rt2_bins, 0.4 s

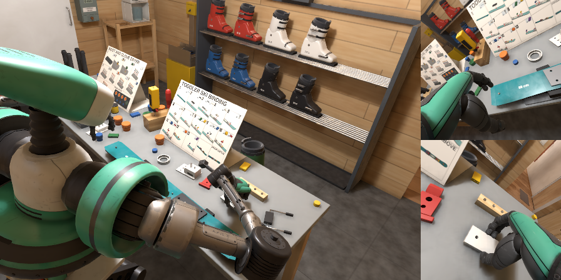R 504 -267 25, 3 1 -100, 94 -34 3, 36, tips 15 18 125, 24 69 125, 7 70 126, -10 41 58, -22 41 52. L 436 301 171, 0 0 -100, -100 1 0, 75, tips 15 -2 125, 24 -91 126, 6 -92 125, -10 -40 66, -22 -39 59. Base. Camera -255 -528 817, 75 37 -55, 47 -88 5

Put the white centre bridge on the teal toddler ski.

0 128 128 135 128 128 128 198 128 128 128 128 128 128 128 128 128 128 128 128 128 128 128 128 128 128 128 128 128 57 128 128 128 128 128 128 128 128 128 128 128 128 128 128 128 128 128 128
